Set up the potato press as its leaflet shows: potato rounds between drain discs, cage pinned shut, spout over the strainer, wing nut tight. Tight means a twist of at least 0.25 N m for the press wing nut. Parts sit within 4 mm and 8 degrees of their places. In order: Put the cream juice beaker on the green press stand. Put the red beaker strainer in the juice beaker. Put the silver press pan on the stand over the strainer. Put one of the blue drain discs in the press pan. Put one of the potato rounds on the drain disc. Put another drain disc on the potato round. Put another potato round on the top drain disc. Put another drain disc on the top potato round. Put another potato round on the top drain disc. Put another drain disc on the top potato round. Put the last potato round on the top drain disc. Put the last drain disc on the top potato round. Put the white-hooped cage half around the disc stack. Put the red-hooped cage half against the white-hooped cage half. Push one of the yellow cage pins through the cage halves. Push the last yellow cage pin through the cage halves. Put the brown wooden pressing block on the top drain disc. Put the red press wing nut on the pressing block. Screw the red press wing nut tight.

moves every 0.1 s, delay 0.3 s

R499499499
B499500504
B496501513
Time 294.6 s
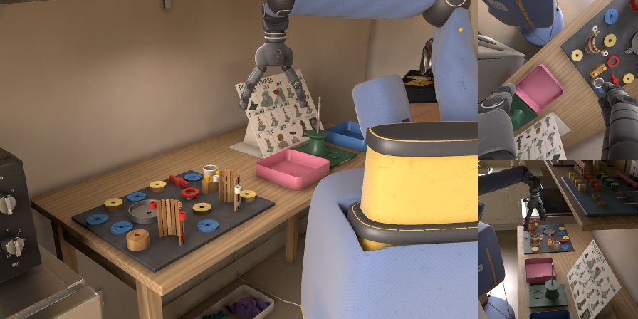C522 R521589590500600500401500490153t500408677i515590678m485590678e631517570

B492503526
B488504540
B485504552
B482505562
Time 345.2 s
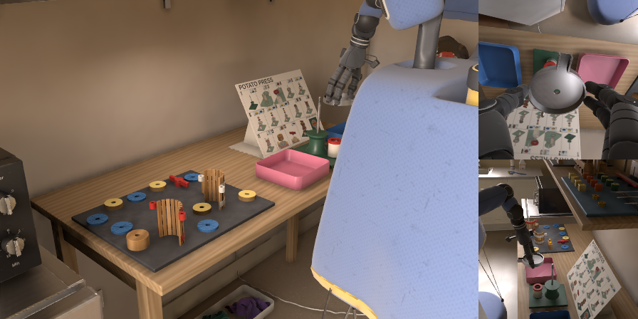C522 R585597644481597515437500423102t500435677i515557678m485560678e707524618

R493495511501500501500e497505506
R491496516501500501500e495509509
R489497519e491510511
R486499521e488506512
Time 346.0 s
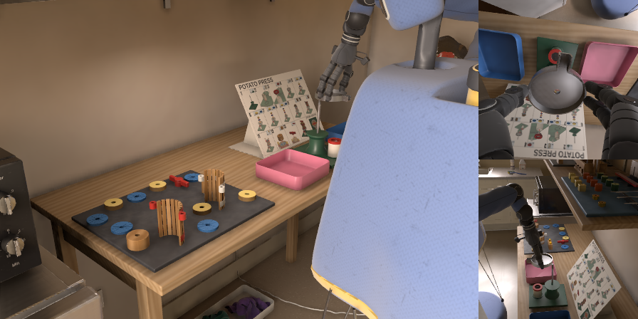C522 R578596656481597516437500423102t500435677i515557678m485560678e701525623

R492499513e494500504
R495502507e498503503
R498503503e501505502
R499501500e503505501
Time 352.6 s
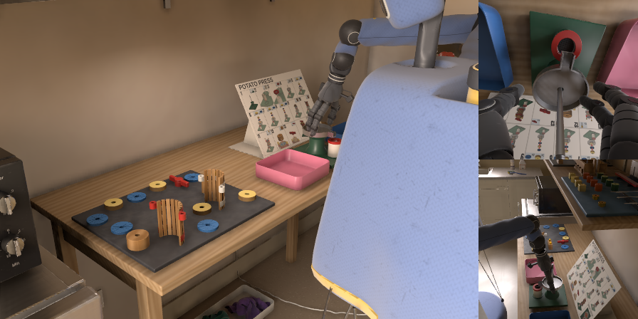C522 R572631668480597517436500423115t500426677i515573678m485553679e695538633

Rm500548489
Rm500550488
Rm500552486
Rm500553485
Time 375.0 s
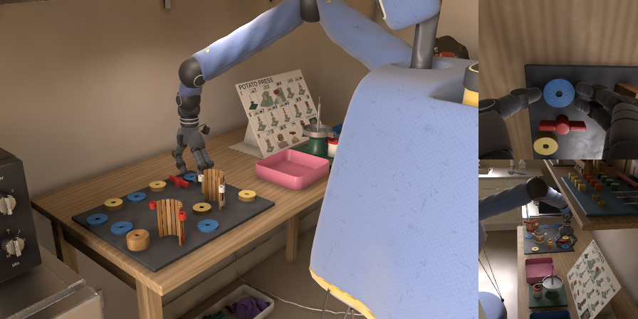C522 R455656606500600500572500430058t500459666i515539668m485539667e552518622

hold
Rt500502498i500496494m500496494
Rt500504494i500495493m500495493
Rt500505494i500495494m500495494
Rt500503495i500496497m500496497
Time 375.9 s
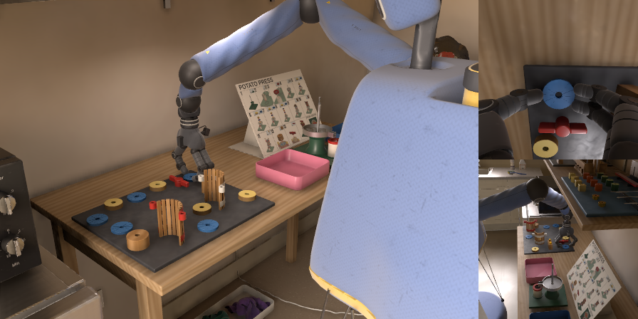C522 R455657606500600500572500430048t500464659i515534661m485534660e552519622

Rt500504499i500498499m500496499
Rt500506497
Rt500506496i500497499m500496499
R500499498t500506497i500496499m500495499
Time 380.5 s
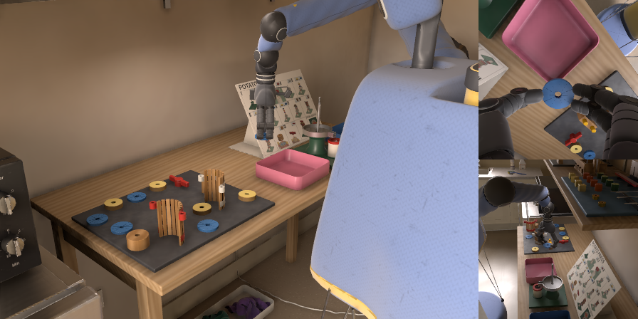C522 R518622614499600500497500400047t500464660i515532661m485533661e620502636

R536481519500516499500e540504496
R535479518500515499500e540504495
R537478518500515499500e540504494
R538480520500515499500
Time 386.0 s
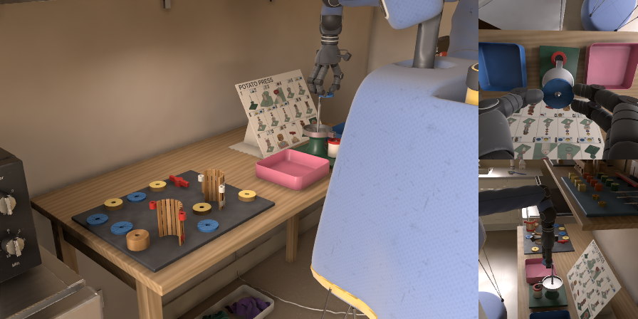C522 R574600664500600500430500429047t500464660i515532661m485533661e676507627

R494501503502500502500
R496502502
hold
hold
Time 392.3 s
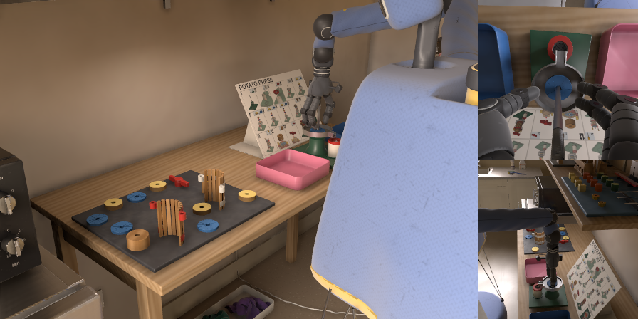C522 R570629668500600500430500428064t500456670i515542671m485542670e671517635

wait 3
R504497495t500502499i500499500m500499500
R509496490t500504499i500497499m500497499
R515494484t500502499i500499500m500499500
R517492480500499499500t500502500i500498500m500498500
R517490473500497499500t500504499i500496499m500497499e521504492
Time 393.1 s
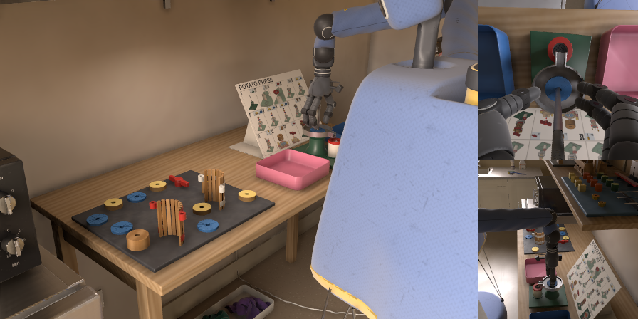C522 R571629667500600500430500428062t500458669i515542671m485541670e671517635

R512490466500495499500t500505499i500495499m500496499e519502492
R495492461500493500500m500496499e503496497
R477495459500492500500t500503499i500498499e484488502
R467497458499492499500t500495500i500504500m500503500e472484505
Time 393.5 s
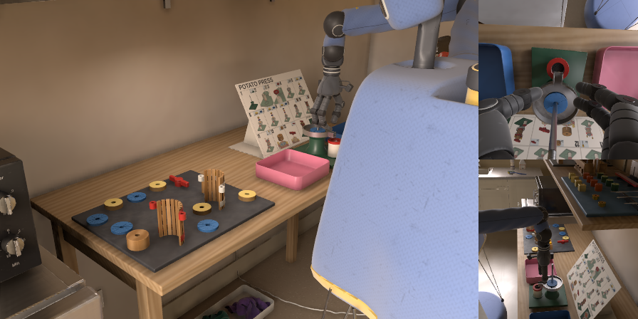C522 R578626658500600500432500427055t500461668i515538670m485538670e680519632

R465498457499492499500t500497500i500502500m500502500e469485505
R466499457499492500500t500495499i500503498m500503498e469486505
R466500457499491501500e467486505
R463502459499488501500e462487506
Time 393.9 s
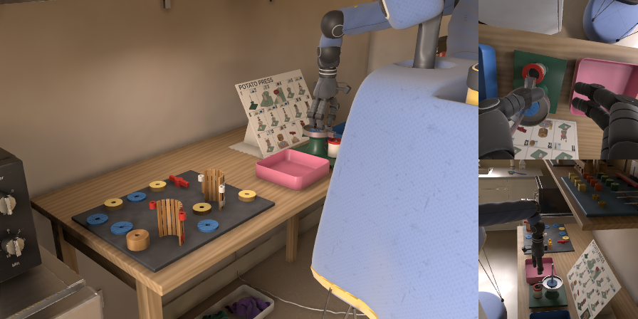C522 R569624642501600501441501420052t500463667i515537669m485537669e675514632

R460506459499486501500m500501500e455488507
R460507461499485500500e456500511
R462507460499485501500e458508514
R464508460498485501500e457506511
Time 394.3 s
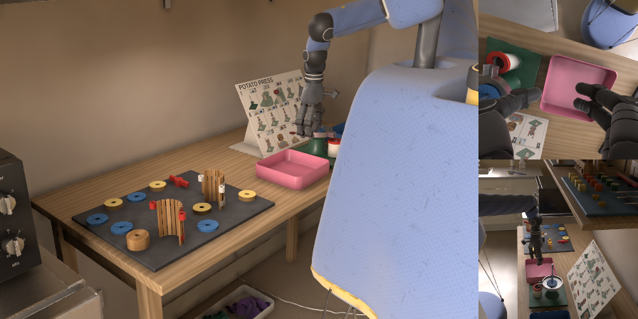C522 R555626625501600501453502412057t500459666i515539667m485539667e659506634

R464508459499485501500e453498505
R464508459499485501500e451496501
R463506460499485501500e451496499
R461504462499485501500e449496496
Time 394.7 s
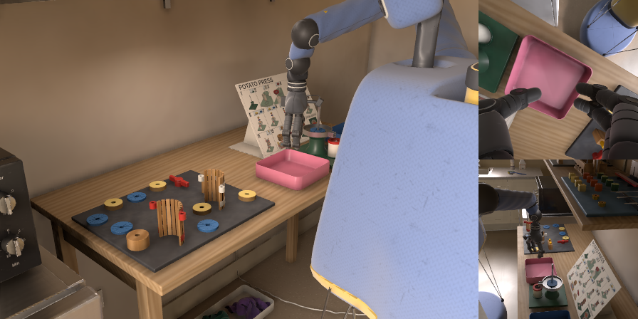C522 R540629609501600500473501404058t500459666i515539667m485539668e639505637

R459505462499485501500e446498494
R459507462499486501500e445500493
R462511463499487501500e446503493
R466516465499489501500e449508493
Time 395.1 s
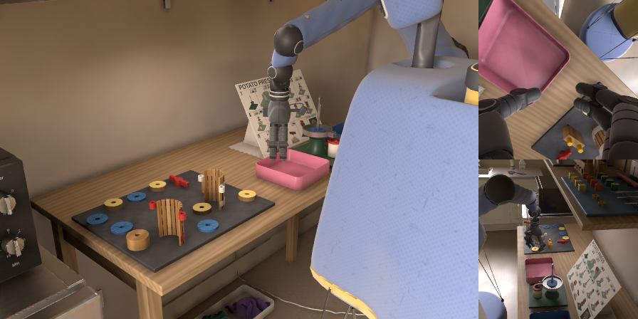C522 R524632593501600501494501400058t500459666i515539667m485539668e616501635

R472520469500492501500e455512494
R478519474500494501500e463513496
R482515478500495501500e471512497
R487511483499496501500e479509498
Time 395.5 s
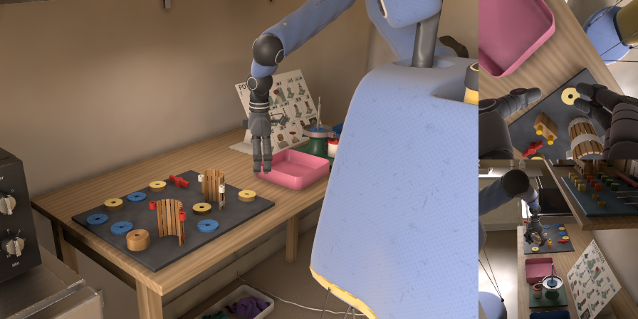C522 R510638578501600500511500401058t500459666i515539667m485539668e592501631

R491509487e485508499
R495504493500499500500e493505501
hold
hold
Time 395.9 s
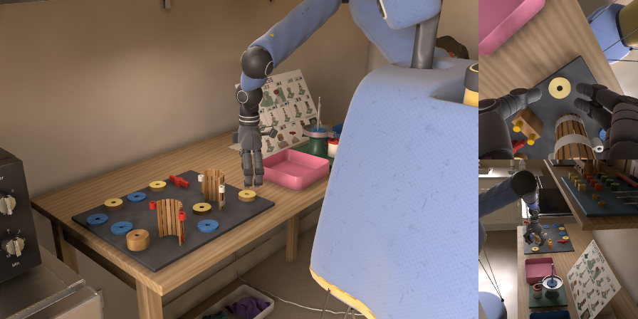C522 R503644570501600500518500402058t500459666i515539667m485539668e578504628

hold
hold
hold
hold
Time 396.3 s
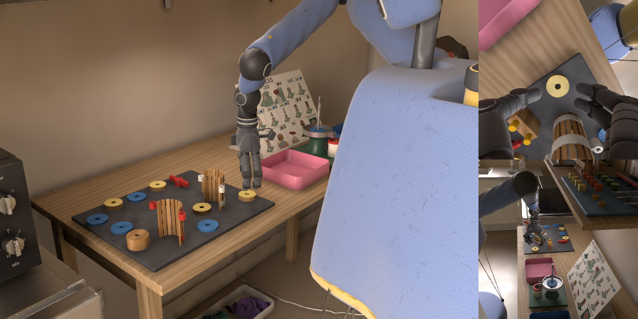C522 R502645569501600500519500402058t500459666i515539667m485539668e576505628

hold
hold
R500499499
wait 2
R499501499
R499503498
R499506498
R500508499500500501500
R499510500
R499511500
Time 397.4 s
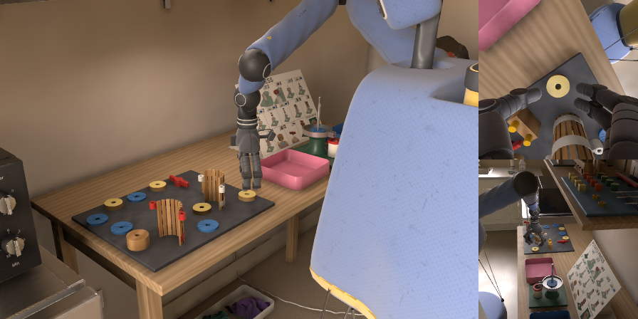C522 R502646569501600500519500402058t500459666i515539667m485539668e575506628

R498512500
R498512500
R499511499e496508503
R501509498e497506502
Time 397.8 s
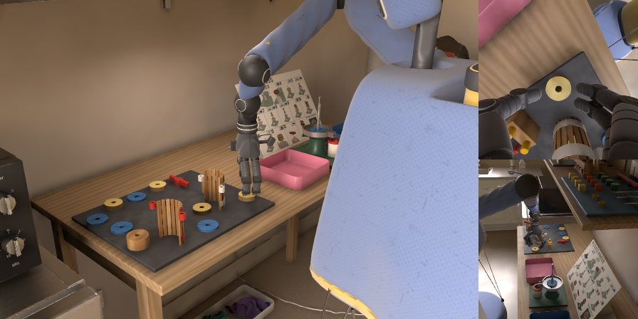C522 R502650570500600500519500402058t500459666i515539667m485539668e574509629

R501506498e498505502
R500504499
hold
hold
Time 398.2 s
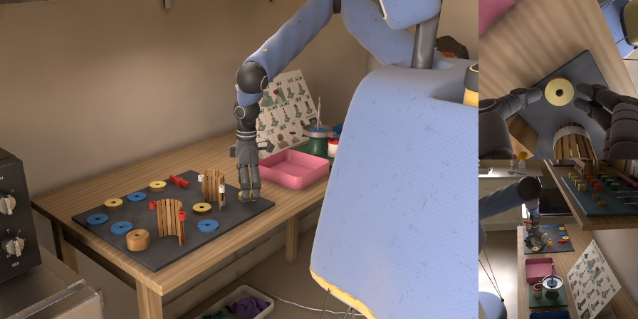C522 R501655570500600500519500402058t500459666i515539667m485539668e572512630

R500501498
Rt500499501
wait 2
Rt500504495i500495493m500495493
R500502499t500505493
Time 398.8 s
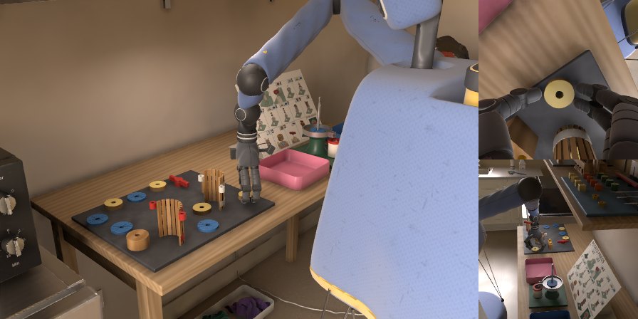C522 R501656570500600500518500402057t500460666i515539667m485539667e571513630

Ri500496494
Ri500496498m500496498
Rt500496505i500501501m500496499
Rt500498505i500499500m500500499
Rt500501503i500499499m500500499
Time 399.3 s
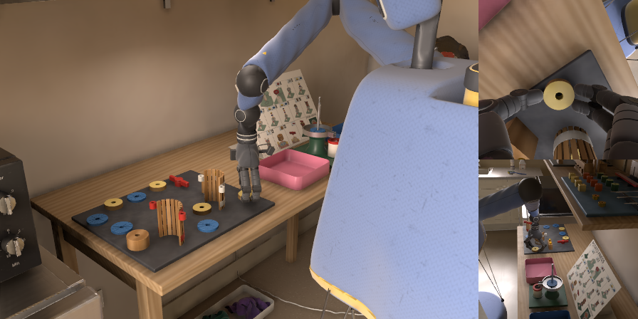C522 R501657570500600500518500402049t500464659i515535661m485534661e571514630

Rt500507498i500495498m500497499
Rt500507496i500495498m500496499
Rt500506496i500495499m500495499
Ri500495499
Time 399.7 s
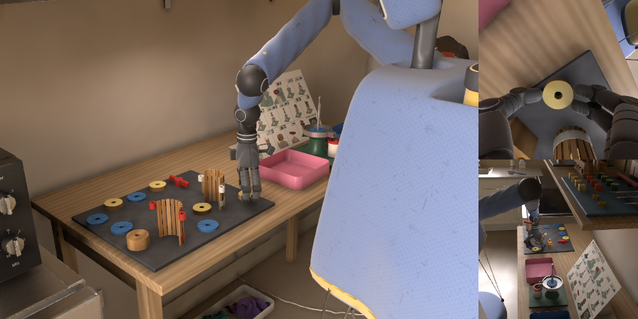C522 R501657570500600500519500402049t500462663i515534660m485533660e571513630

hold
Rt500504498
hold
hold
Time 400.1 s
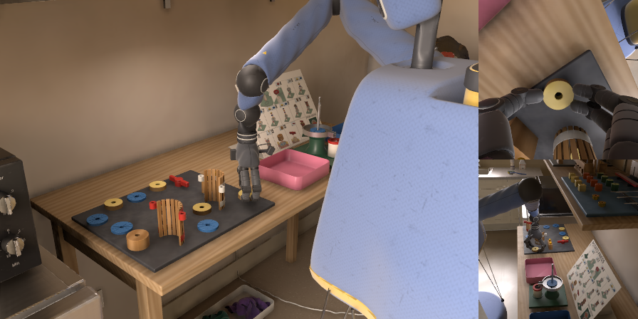C522 R501657570500600500519500402045t500464661i515532660m485532660e571513630

R500498498
R500496498
R500493498
R500491498
R500489498
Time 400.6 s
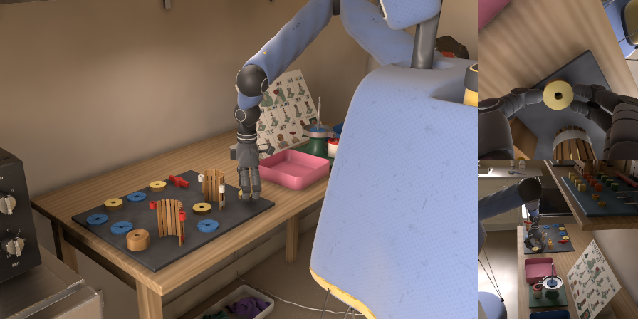C522 R501657570500600500519500402045t500464660i515532660m485531660e571513630

R500489499
R500490499
R501491499
R501493499
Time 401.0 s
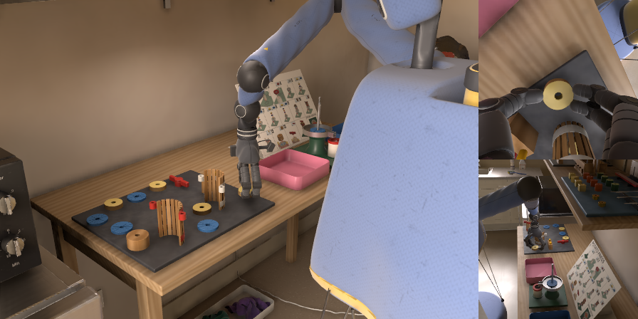C522 R501653569500600500519500402045t500464660i515532660m485531660e572512630

R501494499t500504499i500495498m500496498
hold
hold
R499499498
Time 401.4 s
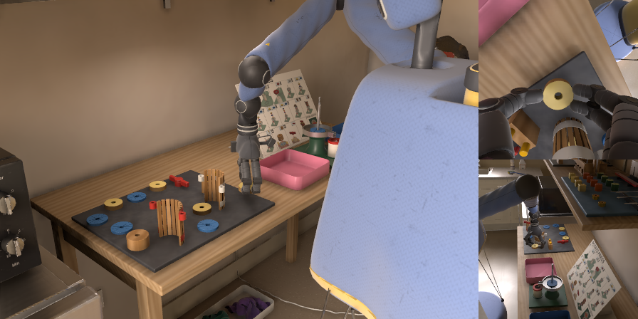C522 R502650570500600500519500402045t500464660i515532660m485531660e574510630

hold
hold
hold
R503491502e508494500
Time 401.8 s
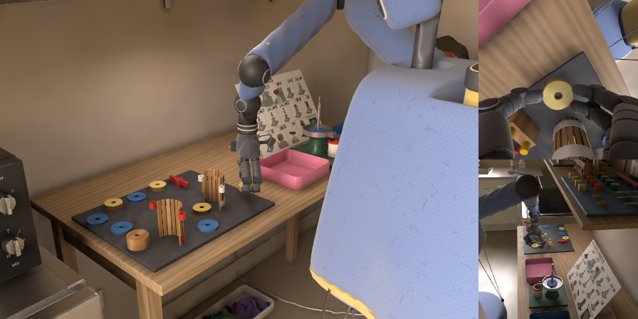C522 R502650569500600500519500402045t500464661i515532660m485531659e574509629

R505482506500502500500e517489501
R510472511500504500500e528485502
R515468515500505500500e536485503
R520467523500507500500e545486506
R525470530500511500500e551490508
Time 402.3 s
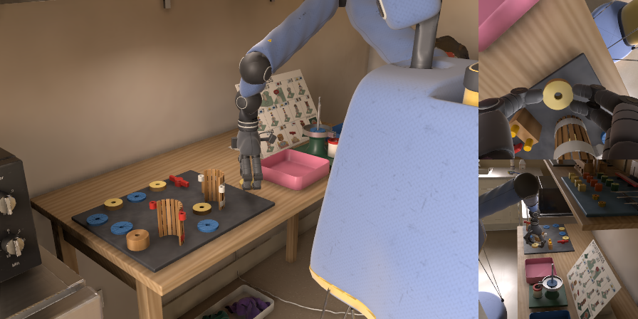C522 R502647571500600500518500402045t500464661i515532660m485531659e577506629

R530476535500513499500e554495509
R531479535500512499500e554498508
R531479535500512499500e553499506
R530478536501512499500e552499504
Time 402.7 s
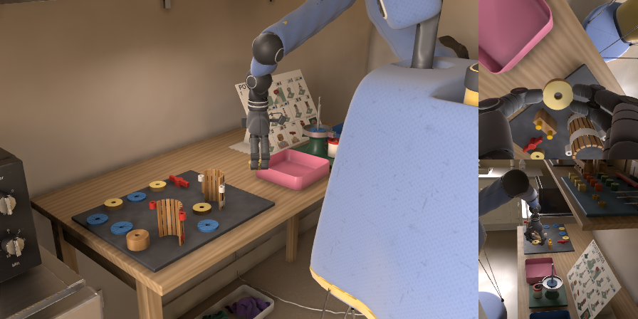C522 R511634581499600500507500400045t500464661i515532660m485531659e596500631

R530477536501512499500e550500502
R531477536501513499500e549501501
R530477534501513499500e547502499
R530478533501512499500e545503497
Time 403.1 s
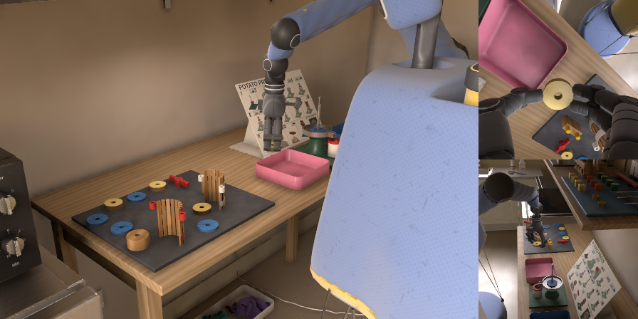C522 R523625596499600499489499401045t500464661i515532660m485531659e619499634

R530478533500512499500e543504496
R531477535501513499500e542504496
R532477535501513499500e540505495
R532477535501512499500e538506494
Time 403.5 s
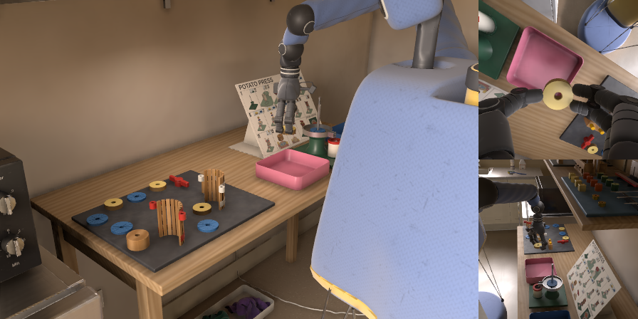C522 R536617611499600499471499404045t500464661i515532660m485531659e639500634

R531479537501512499500e534508494
R529483540501513499500e530510496
R527487543502513500500e528512497
R525491544503512501500t500504499i500495497m500496498e527513498
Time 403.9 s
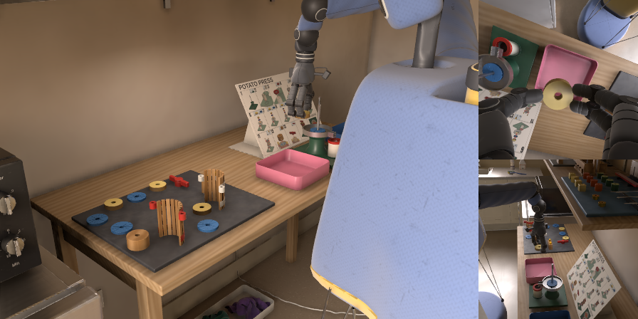C522 R549608626499600499455499411045t500464661i515532660m485531659e658502632

R525493545504511502500e526515498
R524494545504511502500e523515499
R520496544503508501500e515513501
R513498539502505500500e506509502
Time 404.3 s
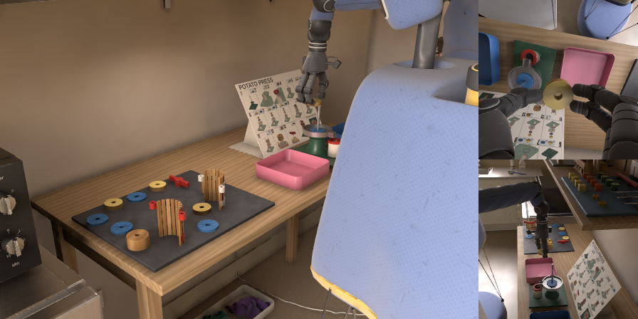C522 R561602644497600500440498420045t500464661i515531659m485531659e671507630

R506501531e500505503
R503502522
R501501511
hold
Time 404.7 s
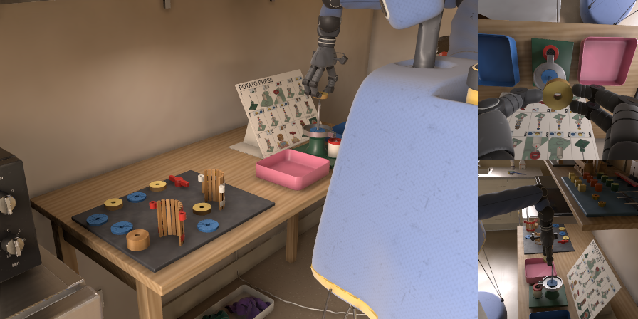C522 R569601662495600503431498428045t500463661i515531658m485530658e678512630

hold
hold
R499498499501500500500
hold
